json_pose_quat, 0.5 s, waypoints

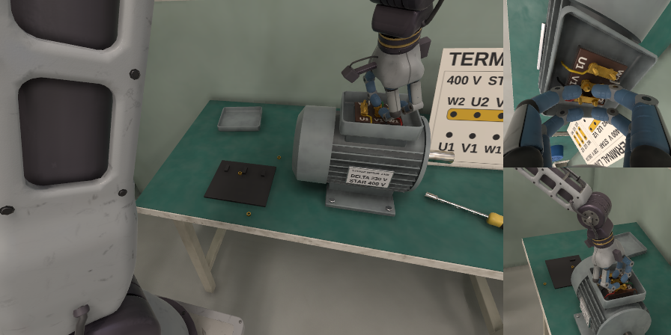R 812 -344 234, 29 -18 -94, 89 42 20, 12, tips 18 -14 131, 18 14 131, -18 13 131, -18 -13 131. Base. Camera 275 -215 535, 70 23 -68, 25 -96 -7
{"arm": {"position": [0.812, -0.344, 0.234], "rotation": [0.173, 0.540, 0.824, 0.006], "gripper": 0.012, "thumb": [0.018, -0.014, 0.131], "index": [0.018, 0.014, 0.131], "middle": [-0.018, 0.013, 0.131], "ring": [-0.018, -0.013, 0.131]}, "base": [0.000, 0.000, 0.000]}

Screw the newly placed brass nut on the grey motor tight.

{"arm": {"position": [0.820, -0.337, 0.230], "rotation": [0.150, 0.263, 0.953, 0.000], "thumb": [0.018, -0.015, 0.131], "middle": [-0.018, 0.014, 0.131], "ring": [-0.018, -0.013, 0.130]}}
